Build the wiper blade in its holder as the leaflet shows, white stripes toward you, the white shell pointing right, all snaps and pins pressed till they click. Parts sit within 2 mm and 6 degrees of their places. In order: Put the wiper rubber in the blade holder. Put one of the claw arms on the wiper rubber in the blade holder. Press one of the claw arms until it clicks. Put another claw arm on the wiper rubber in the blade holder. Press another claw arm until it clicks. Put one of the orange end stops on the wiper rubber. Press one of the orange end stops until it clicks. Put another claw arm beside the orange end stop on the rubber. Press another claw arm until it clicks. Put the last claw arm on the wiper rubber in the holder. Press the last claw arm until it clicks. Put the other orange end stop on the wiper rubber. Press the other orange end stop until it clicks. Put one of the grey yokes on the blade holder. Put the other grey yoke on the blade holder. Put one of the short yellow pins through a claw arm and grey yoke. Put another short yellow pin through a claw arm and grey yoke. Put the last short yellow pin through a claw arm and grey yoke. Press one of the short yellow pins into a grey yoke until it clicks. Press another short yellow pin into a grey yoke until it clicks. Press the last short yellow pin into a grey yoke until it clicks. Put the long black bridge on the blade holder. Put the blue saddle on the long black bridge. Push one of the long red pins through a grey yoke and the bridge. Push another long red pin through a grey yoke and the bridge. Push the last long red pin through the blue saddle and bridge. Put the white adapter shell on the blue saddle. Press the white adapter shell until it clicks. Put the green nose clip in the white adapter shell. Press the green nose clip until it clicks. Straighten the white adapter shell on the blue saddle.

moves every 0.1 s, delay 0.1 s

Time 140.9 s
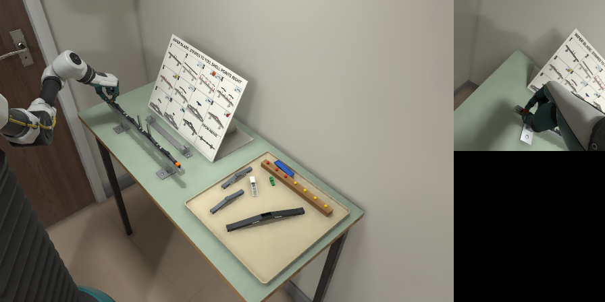C544 R392708540503600502579496561000t515535624i516556625m507545563r490543556l479540552e369664444

hold
Rt501506498i501495498l500500501
Rt500499500i500499500l500500501
Rt500498500i500502500l501500500
Rt500496500i499504500l501500500
hold
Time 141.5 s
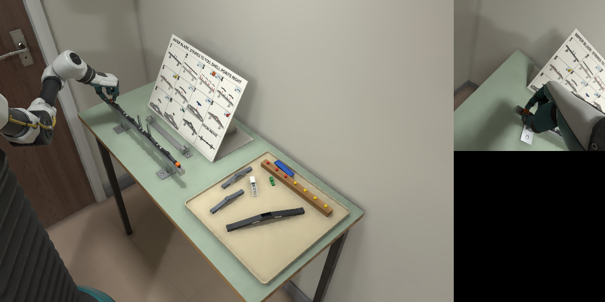C544 R392708540503600502579497561003t515533624i516558625m507545563r490543556l479540553e369663444

Ri499504500m500500501r500500501
Rm500500502r500499502l500499502
Ri500502500m500499507r500498506l501498503
R499497498m500499504r500499504l500499505
R499496499m500499507
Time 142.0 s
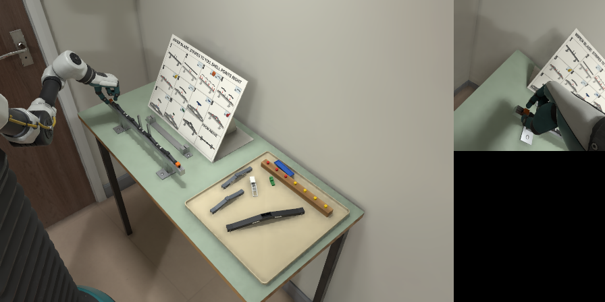C544 R392708540503600502579497561008t515531624i515563625m507544567r490541560l479538555e369663444

R500492499m499500505r500498503l500501503
R501487500m499500505r500498504
R503486502
R507490506r500500502l501500501
R508496507r500501501
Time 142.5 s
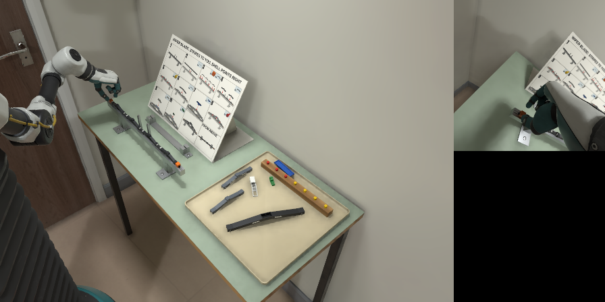C544 R393704541503600502579496561007t515531624i516563625m506543574r490539565l478539559e369663444

R506501505r500501501
R502504502
R500506499
R499505498t500499501
R499505498
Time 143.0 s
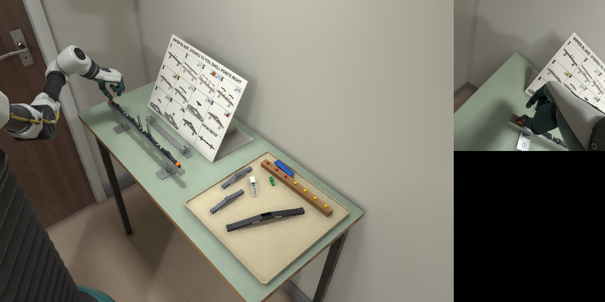C544 R396705543503600502579496561007t515531624i516563625m506543574r490540566l479539560e371661447

hold
hold
R500503498t501498501
R500499498
R503493496
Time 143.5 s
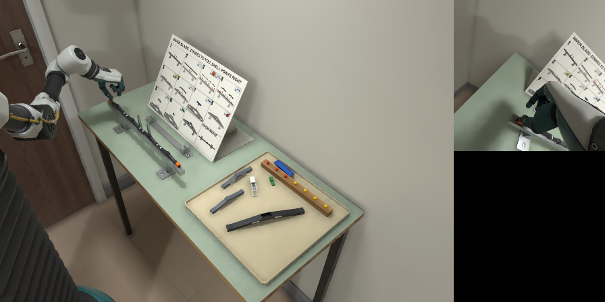C544 R396705543503600502579497561007t515531624i516563625m506543574r490540566l479539560e371661447

R509487494499502501500
R524485487498507504500
R538489479496514508500t500501499
R551496469493521511500
R557500463491526513500
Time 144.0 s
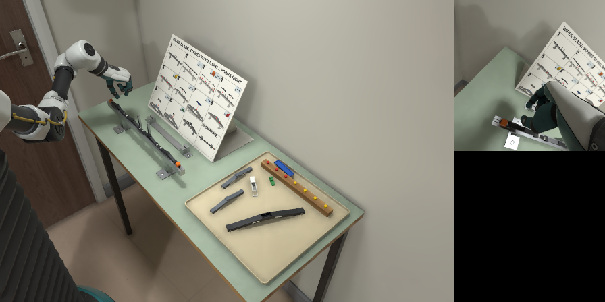C544 R406702538496600498586505550008t515530625i516563625m506543574r490540566l479539560e377662446

R559504457491528511500
R557505454491528509500
R555506451492527507500
R553504450493525505500
R553505447493523503500
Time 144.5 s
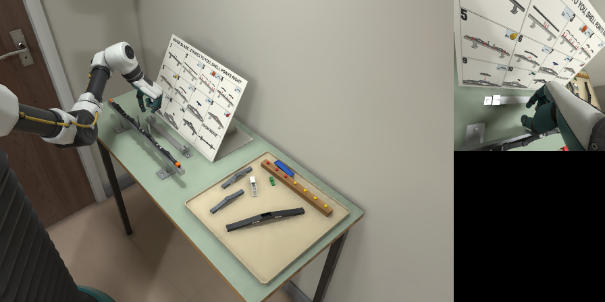C544 R434705516476597492597524506008t515531624i516563625m506543574r490540566l479539560e398663442

R552504447493522501500
R551505445493521500500
R549504444494520499500
R547504444495519498500
R546503444495518497500
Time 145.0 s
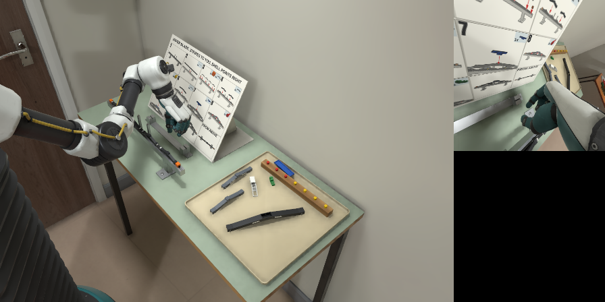C544 R459708490472596491592524469008t515531624i516563625m506543574r490540566l479539560e420662427

R545503443494517496500
R544502442494516495500
R543503441495516495500
R543503441495516494500
R541502442495515494500
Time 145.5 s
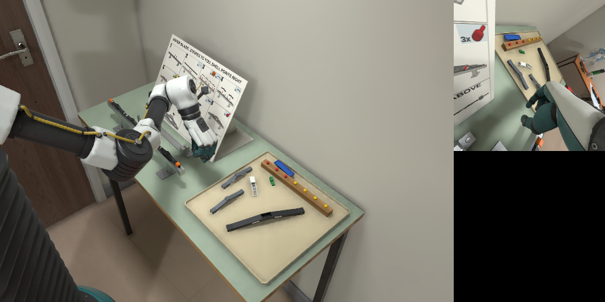C544 R481710462476597491580514442008t515531624i516563625m506543574r490540566l479539560e441653407

R538502443495514494500
R532502450495512494500
R526502458495511494500
R517501472497508496500
R510500483498505498500
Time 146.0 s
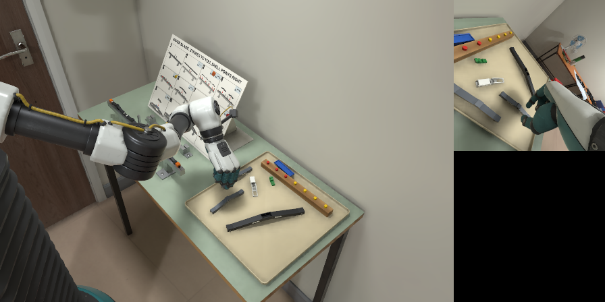C544 R498713438483598487567502425008t515531624i516563625m506543574r490540566l479539560e452638395

R503499492499502499500
hold
hold
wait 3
R498497500
hold
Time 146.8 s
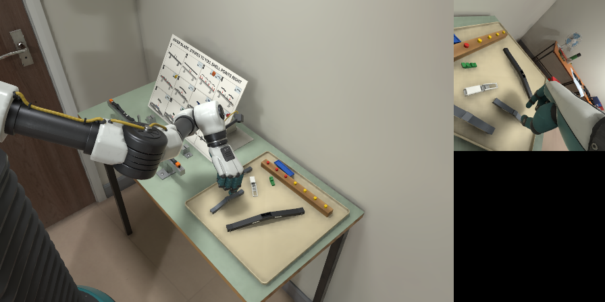C544 R500713435484598487564500424008t515531624i516563625m506543574r490540566l479539560e453636394

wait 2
Ri500501500
Rt499495501i500507501m500500504
Rt499483503i500520503m499504522
Rt500469501i502531501m499527543
R498498500t501465498i506531498m499552544
Rt501474496i505522496m501552525
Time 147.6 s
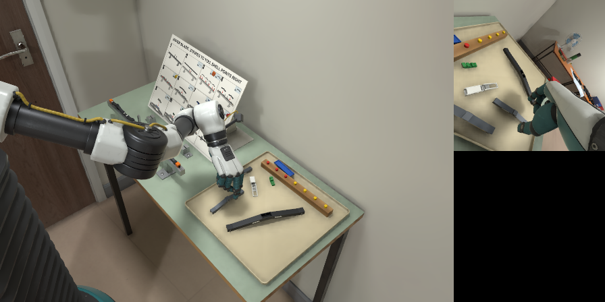C544 R500713435484598487564500424052t515507627i517590628m505558611r490540566l479539560e453636394

Ri505511497m501536506
Ri503504499m501517500
hold
hold
hold
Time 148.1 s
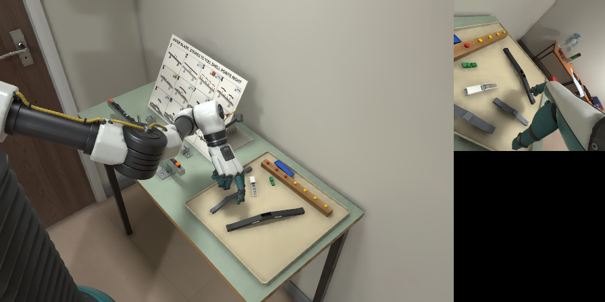C544 R500713435484598487564500424096t515488623i523606624m506606626r490540566l479539560e453636394

R498500499t500511502i500495501m500494500
R498503499t499517502i500489501m500488500
R499508500t499515501i500487501m500489500
R499511500t500511500i500489500m500489500
R499513500499500500500t500510500i500489500m500488500
R499514500t500513500i500490500m501488500
